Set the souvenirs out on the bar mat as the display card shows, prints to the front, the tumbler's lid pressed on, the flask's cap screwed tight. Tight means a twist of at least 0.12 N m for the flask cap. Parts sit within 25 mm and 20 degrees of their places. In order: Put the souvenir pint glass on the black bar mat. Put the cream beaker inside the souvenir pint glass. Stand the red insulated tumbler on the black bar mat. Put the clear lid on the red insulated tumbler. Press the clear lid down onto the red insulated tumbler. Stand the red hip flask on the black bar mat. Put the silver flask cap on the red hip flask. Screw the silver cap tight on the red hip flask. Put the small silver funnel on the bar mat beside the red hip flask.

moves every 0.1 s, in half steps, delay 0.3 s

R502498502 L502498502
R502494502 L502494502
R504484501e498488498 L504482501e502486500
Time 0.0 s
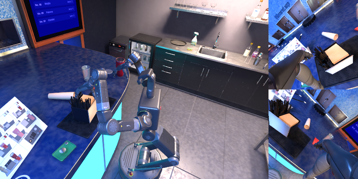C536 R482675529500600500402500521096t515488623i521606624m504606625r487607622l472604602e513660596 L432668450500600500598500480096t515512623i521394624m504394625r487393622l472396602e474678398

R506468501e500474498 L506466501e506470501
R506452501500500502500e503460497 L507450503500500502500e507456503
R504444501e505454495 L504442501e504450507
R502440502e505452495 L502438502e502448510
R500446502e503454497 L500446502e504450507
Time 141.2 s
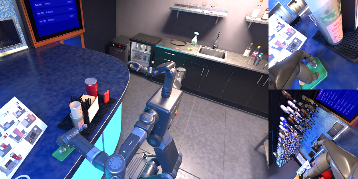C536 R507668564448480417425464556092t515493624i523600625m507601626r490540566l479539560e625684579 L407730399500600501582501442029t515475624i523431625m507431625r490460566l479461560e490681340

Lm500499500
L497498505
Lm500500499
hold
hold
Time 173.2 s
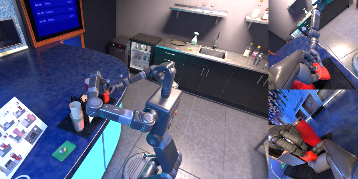C536 R453717522469520407407512534015t515529624i523559625m504561625r490543555l478542551e562685583 L452704518500600500463500407036t514479624i524428625m506428625r490460566l478460559e450663421

L502496500500450500500e517456504
L505498497500474500500
hold
hold
L502500498500500500500
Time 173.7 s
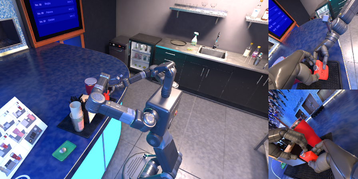C536 R453717522469520407407512534015t515530624i523559625m504561625r490543555l478542551e562685583 L452704518500600500527500404036t514479624i524428625m506428625r490460566l478460559e454649416

hold
hold
L502498500
hold
hold
Rt503540480
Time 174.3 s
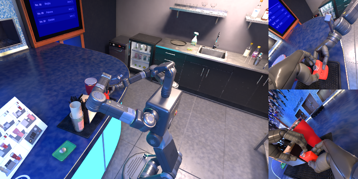C536 R453717522469520407407512534015t515529624i523559625m504561625r490543555l478542551e562685583 L453704518500600500531500405036t514479624i524428625m506428625r490460566l478460559e455648416

L504498499
L504498501
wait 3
L500502500
L500506500
L500510502
L500508500
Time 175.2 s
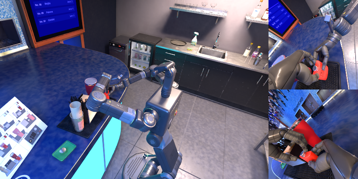C536 R453717522469520407407512534015t514529624i523559625m504561625r490543555l478542551e562685583 L453704518500600500531500405036t514479624i524428625m506428625r490460566l478460559e455648417

L500504500
L500500500
hold
hold
hold
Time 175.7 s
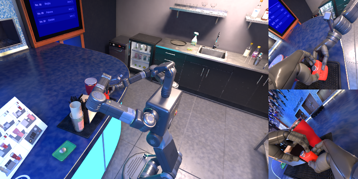C536 R453717522469520407407512534015t514529624i523559625m504561625r490543555l478542551e562685583 L452706519500600500531500405036t514479624i524428625m506428625r490460566l478460559e454649417

Lt501494500i500505500m500505500
Lt501489500i500511500m500511500
Lt500488500i500512500m500512500
Lt500495499i499502499m500502499
Lt501482494i498508497m500507496r500499498l501500499
Lt504469487i498514495m499514493r500500497l501500497
Lt505463481i498518493m499519491
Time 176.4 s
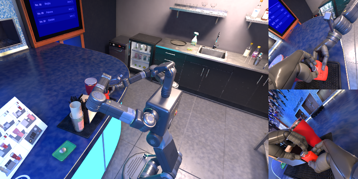C536 R453717522469520407407512534015t514529624i523559625m504561625r490543555l478542551e562685583 L453706519500600500531500405016t515469625i524438625m506438626r490460566l478460559e454649417

Lt504468484i498515494m499517492r500500497
Lt502475489i497511496m499514494r500500497l500500498
Lt501476490i497510496l500500498
Lt501477491m500513495r500500497l500500498
Lt501478491i498510496m500512495l500499498
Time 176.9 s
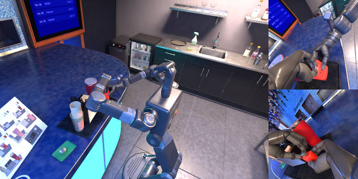C536 R453717523469520407407512534015t514530624i523559625m504561625r490543555l478542551e562684583 L452706519500600500531500405010t517465623i524441624m506438624r490460562l479460556e454649417

Lt501479492i498509497m500511495r500499497l500499498
Rt502540480i497481491 Lt501481493i499508498m500511496l500499498
L502498500500506500500m500510496r500499498l500499498
L502498498500514500500t500482493i499508497
L500498498500524500500i498507497r499499499l500499499
L500498498500532500500t500484494m500509496
L500498498500536500500t500483494r500498499
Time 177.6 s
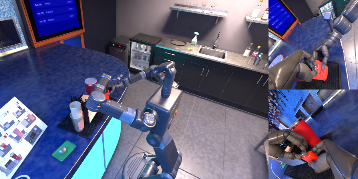C536 R453717523469520407407512534015t514530624i523559625m504561625r490543555l478542551e562684583 L453706519500600500530500405012t516466624i524441625m506438625r490459557l478459552e454649417

L502498498502538500500t499482493i499509497m500510496e490528500
L502498498502538500500t498480493
L502498498500536500500
L502500498500530500500t497479492i498509497m500512495
L502500498500524500500t497477490i498510496m500513494
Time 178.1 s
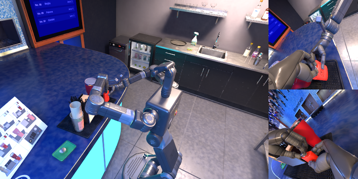C536 R453717522469520407407512534015t514530624i523559625m504561625r490543555l478542551e562684583 L452706519500600500509500400012t517466624i523440625m506439625r490458556l478458551e452655416

L502500498500514500500t497476489i498511495m500514493
Lt496476489
Lt495477490i498510496
hold
Lt494478490m500513494
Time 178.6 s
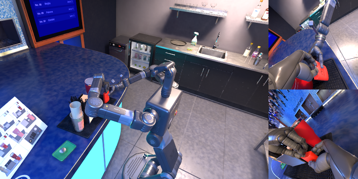C536 R453717522469520407407512534015t514530624i523559625m504561625r490543555l478542551e562684583 L452706518501600501483501401009t519464623i523442624m505439625r490457556l478458551e451660417

L502502500500504500500t493479491
L502502498500512500500
L502502498500524500500
L500502498500536500500t492480491i499509497m500512494
L500504498500542500500
L500504498500544500500t491480491e499522531
L502504498500542500500
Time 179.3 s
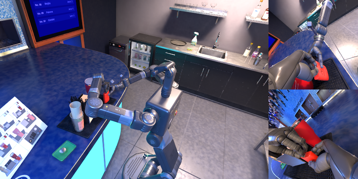C536 R453717522469520407407512534015t514530624i523559625m504561625r490543555l478542551e562685583 L452706518500600501476501403009t519464623i523442624m505439625r490457556l478458551e450661418

L500504498498534500500t490481491i498507497m501513494
L502504498498524500500
hold
Lt489480491i499507497m500514494
Lt490478490i499506498m500515493
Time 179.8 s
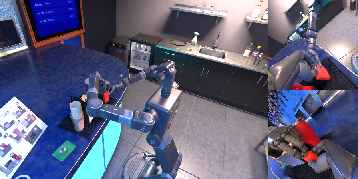C536 R453717522469520407407512534015t514530624i523559625m504561625r490543555l478542551e562685583 L452706518501600501447501415007t519463623i524443624m505439624r490457556l478458551e450666424

Li499502499m499517492
Rt501539480i497480491m501480489 Lt496483493m500514494
Lt498495498i500499500m500505498
Lt501501500m501500500
Rt501539481m497484493 Lt500502500i501498500m499500500
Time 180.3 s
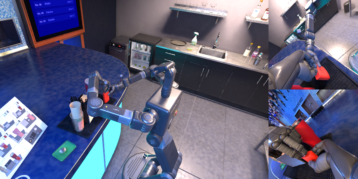C536 R453717523468521407407512534015t514530624i523560625m504561625r490543555l478542551e562684583 L452706518501600500443501418004t516462622i522449621m506437625r490457556l478458551e450667425

Lt499502500i501497501m499499500
L498502500t499503500i500497501m499498500
Ri499480492m498482491 Lt498508501i501492502m500495500r500501501l500501501
Lt498514501i501483503m500490500r500501502l500500503
Lt498516501i501479503m501489500r500502506l500501504
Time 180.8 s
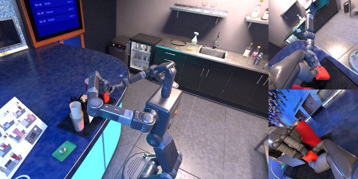C536 R453717523469520407407512534015t513530624i521560625m508561625r490543555l478542551e562684583 L452706518501600500443500418009t517464623i523447621m506435625r490457556l478458551e450667425

Lt498515501i500482502m501490500r500501504l501503504
Lt498511501i500495501r500503504l501502505
Rt503539481m496483492 Li500502501r500502503
Lt500498500i500504500m500502501r500500505l500500503
R500502500 L502498498t501494500m500503501
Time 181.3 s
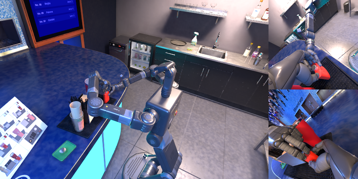C536 R453717522469520407407512534015t513530624i523559625m509561625r490543555l478542551e562684583 L452707518501600500443500418040t515480624i524425625m506424625r490459561l478460555e450667425

Rt504539481m499481490 L502494500i500501500m500504501
L502486498t501496500m500505500
L502476498t501493499i500504499m500503499r500500499
L502462498t501492499i500505499m500503499r500500498l501500499
L500456498t500500501i500499500m500501500r499500500l501500500
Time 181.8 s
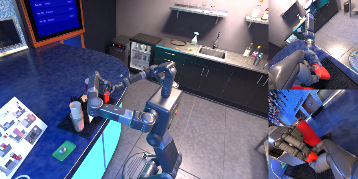C536 R453717522469520407407512534015t513530624i523559625m506561625r490543555l478542551e562684583 L452706518501600500443500418041t515481624i524427625m506424625r491460566l478461559e450667425

Rt505539481 L500456498t499503501m500500501
L500462498r500500501l500500501e506478507
L502474500i500499500
L502486500
hold
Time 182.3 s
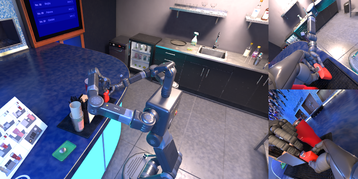C536 R453717522469520407407512534015t513530624i523559625m508561625r490543555l478542551e562684583 L452699518501600500443500418034t515477625i524428625m506428625r490460566l479461559e451664426

L502496498
hold
hold
hold
Rt502521493i498490497m498490496 L498478464500488502500t500505500i500495500m500495500
Rt501500500i500499500m500499500 L496458427499476504500t500508500i500493500m500492500
